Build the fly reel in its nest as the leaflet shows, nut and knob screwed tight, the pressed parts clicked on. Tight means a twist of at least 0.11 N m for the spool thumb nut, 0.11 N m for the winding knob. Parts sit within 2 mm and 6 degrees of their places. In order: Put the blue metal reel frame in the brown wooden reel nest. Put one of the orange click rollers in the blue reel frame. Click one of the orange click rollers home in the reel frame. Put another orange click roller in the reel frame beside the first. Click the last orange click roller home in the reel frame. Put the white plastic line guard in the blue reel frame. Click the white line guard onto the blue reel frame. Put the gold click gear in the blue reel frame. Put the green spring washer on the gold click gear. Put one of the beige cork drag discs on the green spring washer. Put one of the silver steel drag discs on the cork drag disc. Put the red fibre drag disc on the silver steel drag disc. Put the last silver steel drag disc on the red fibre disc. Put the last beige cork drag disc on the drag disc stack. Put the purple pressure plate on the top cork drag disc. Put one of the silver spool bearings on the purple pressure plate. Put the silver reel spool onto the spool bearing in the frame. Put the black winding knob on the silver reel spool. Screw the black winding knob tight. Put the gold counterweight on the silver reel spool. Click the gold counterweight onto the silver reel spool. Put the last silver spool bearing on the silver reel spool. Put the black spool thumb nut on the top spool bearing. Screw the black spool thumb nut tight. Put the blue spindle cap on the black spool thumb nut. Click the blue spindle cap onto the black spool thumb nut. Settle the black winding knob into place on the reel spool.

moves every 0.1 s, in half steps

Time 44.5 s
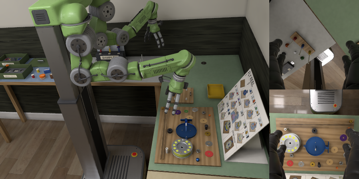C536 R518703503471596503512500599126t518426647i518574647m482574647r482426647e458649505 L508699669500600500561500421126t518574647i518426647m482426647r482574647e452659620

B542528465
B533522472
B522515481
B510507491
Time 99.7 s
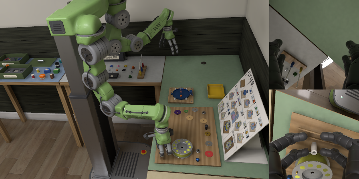C536 R504752467499600500482500598023t518481631i518519630m482519630r482481631e442704510 L532713668500600500554500416126t518574647i518426647m482426647r482574647e474674624

R498510501
hold
hold
Rt500506500i500495500m500495500r500505500
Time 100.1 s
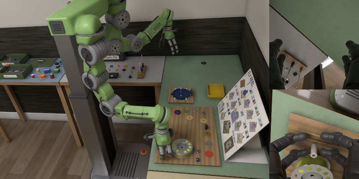C536 R504753467500600500482500598022t518481631i518519630m482519630r482481631e441705510 L532713668500600500554500416126t518574647i518426647m482426647r482574647e474674624

hold
Rt500506500i500495500r500505500
Ri500495500m500495500r500505500
Rt500503500i500495500m500495500r500505500
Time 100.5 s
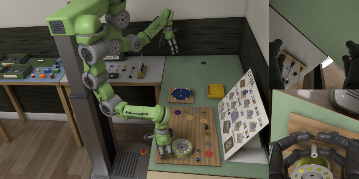C536 R504753467500600500482500598010t518488631i518513630m482514630r482487631e441705510 L532713668500600500554500416126t518574647i518426647m482426647r482574647e474674624

Rt500503500i500495500m500500501r500501500
Rt500504500i500495500m500501500
Rt500504499i500495500r500500499
Rt500504499i500495500
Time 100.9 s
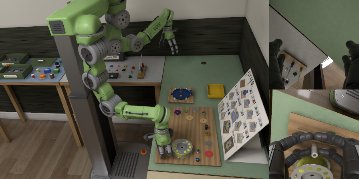C536 R504753467500600500482500598000t519492631i518507631m482514631r482487631e441705510 L532713668500600500554500416126t518574647i518426647m482426647r482574647e474674624

Rt500504500
Rt500502498i500496497m500494497r500506497
Rt500500498i500498497m500496498r500504498
Rt500501498i500496497m500495498r500505498
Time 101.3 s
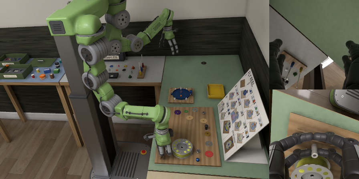C536 R504753467500600500482500598000t518493630i518506630m482513630r482488630e441705510 L532713668500600500554500416126t518574647i518426647m482426647r482574647e474674624

Ri500497499r500504499
hold
hold
hold
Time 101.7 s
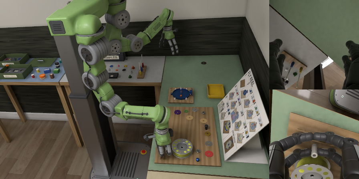C536 R504753467500600500482500598000t518493630i518506630m482512630r482488631e441705510 L532713668500600500554500416126t518574647i518426647m482426647r482574647e474674624

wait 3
R498492501
R498480501
R501464504
R507452515
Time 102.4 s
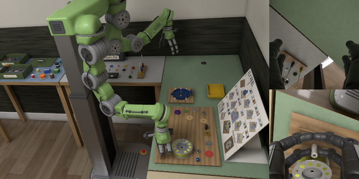C536 R504749467500600500482500598000t518493630i518506630m482512630r482488631e442704510 L532713668500600500554500416126t518574647i518426647m482426647r482574647e474674624

R522450541
R538458570t500501499
R546476588
R551492597502498499500
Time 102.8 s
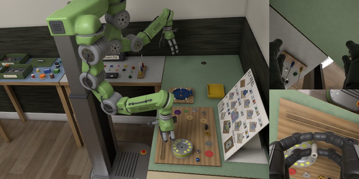C536 R511741480500600499482501598000t518492630i518505630m482512630r482488631e444702510 L532713668500600500554500416126t518574647i518426647m482426647r482574647e474674624

R549502604
R543504606
R537506606
R533506607
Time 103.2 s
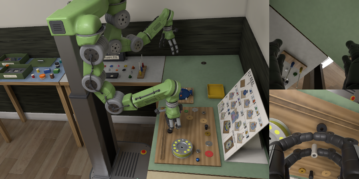C536 R520742502500600499482501598000t518492630i518505630m482512630r482488631e448703512 L533713668500600500554500416126t518574647i518426647m482426647r482574647e474674624

R528504611
R523504613
R516504613
R512504612502498499500
